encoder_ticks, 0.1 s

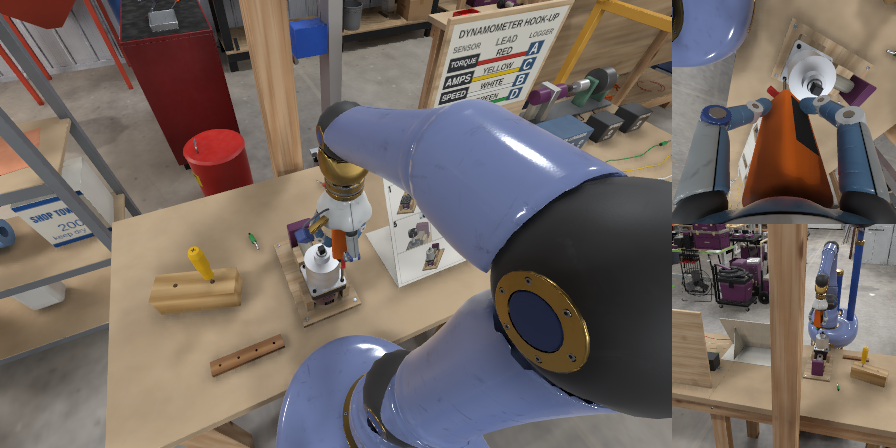R joints -11 -13 -15 129 -4 63 5, 332 -32 245, 1 -1 -100, 99 -11 1, 40, tips 0 -24 145, 23 15 146, -29 17 146. Torso joints 592. Base. Camera 10 121 732, 59 -25 -77, -39 -92 0
1918,1906,1874,3512,1998,2764,2099,40,0,-24,145,23,15,146,-29,17,146,592,0,0,2048

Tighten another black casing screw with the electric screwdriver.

1919,1909,1875,3518,1999,2755,2105,26,-2,-1,134,-16,4,123,16,-6,113,592,0,0,2048
